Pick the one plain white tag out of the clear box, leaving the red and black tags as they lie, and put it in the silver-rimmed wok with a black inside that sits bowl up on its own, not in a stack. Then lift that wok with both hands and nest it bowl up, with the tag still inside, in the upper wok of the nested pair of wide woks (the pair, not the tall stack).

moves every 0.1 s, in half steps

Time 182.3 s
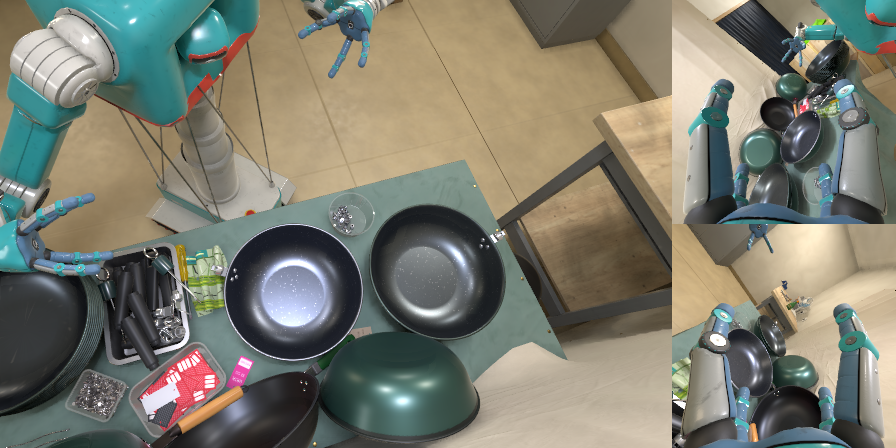C567 R420657306594507534534476409126t500427623i572500623m500572623r428500623e359699343 L516653413447507415416511553126t500573623i573500623m500427623r427500623e516698503

R500498500t500501500i499500500m500499500r501500500 L500498500
Rt500503500i495500501m500495501r505500501
Rt500517505i483500505m500487504r519500505
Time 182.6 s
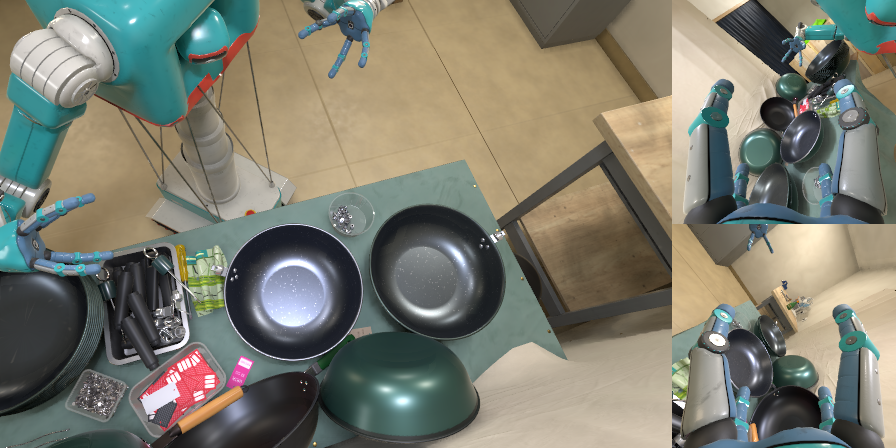C567 R420657306594508534534476409126t500429623i571500624m500571624r429500624e359699343 L516653413447507415416511553126t500573623i573500623m500427623r427500623e516698503

Rt500518504i483500504m500486503r519500504 L498496501
Rt500516503i485500503m500488502r519500503
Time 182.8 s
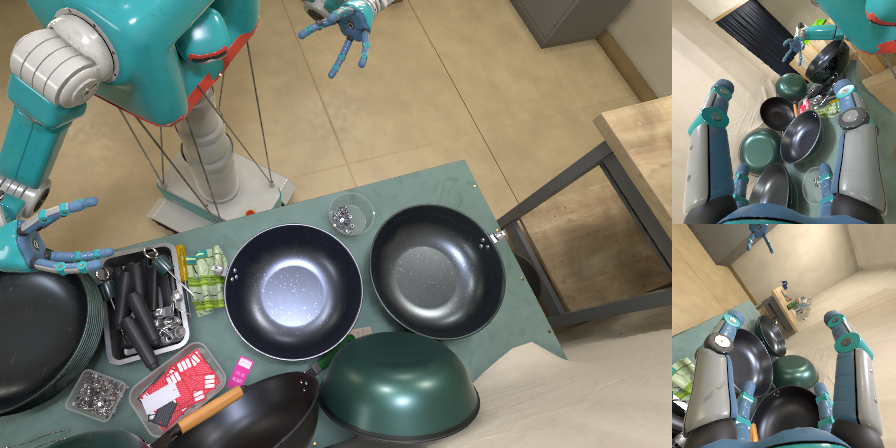C567 R420657306594507534534476409108t500441627i560500627m500562626r442500627e359699342 L516653413447507415416511553126t500573623i573500623m500427623r427500623e516698503

Rt500510500i491500500m500492500r520500501
Rt500508500i493500500m500492500r519500500
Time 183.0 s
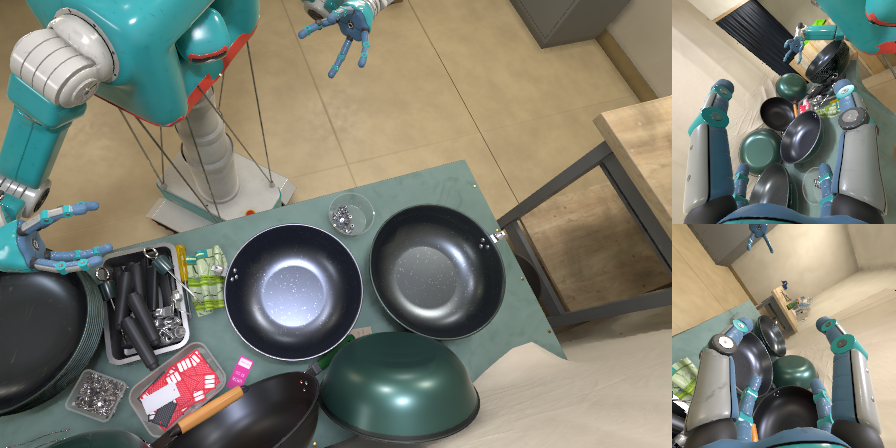C567 R420657306594507534534476409094t500449628i553500628m500556627r452500628e359699342 L515653413447507415416511553126t500573623i573500623m500427623r427500623e516698503

Rt500508499i494500499m500493500r519500499
Rt500509498i494500499m500493499r519500497
